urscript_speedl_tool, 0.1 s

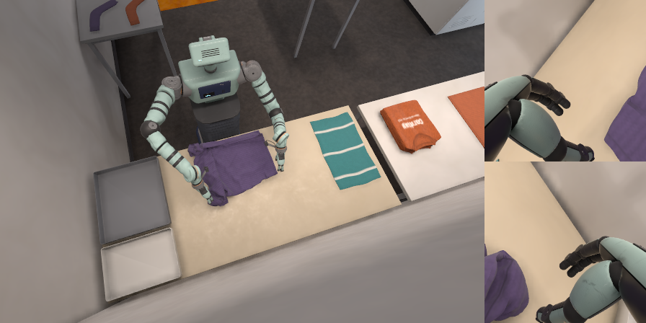R -157 1278 260, 0 100 0, 53 0 -85, 52, tips 13 7 105, 18 72 106, 3 72 105. L 247 1298 454, 0 100 0, -21 0 98, 53, tips 12 -6 105, 18 -71 105, 3 -72 105. Base. Camera 1430, 2 94 34, 100 -3 0

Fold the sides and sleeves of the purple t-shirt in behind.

speedl(in_tool([0.000, 0.000, 0.000, 0.00, 0.00, 0.00]), a=5) # right
rq_move(90) # right
set_thumb([0.000, 0.000, 0.000]) # right
set_index([0.000, 0.000, 0.000]) # right
set_middle([0.000, 0.000, 0.000]) # right
speedl(in_tool([0.001, 0.044, 0.003, 0.00, 0.00, 0.00]), a=5) # left
rq_move(88) # left
set_thumb([0.000, 0.000, 0.000]) # left
set_index([0.000, 0.000, 0.000]) # left
set_middle([0.000, 0.000, 0.000]) # left
set_base([0.048, -0.004, 0.00])
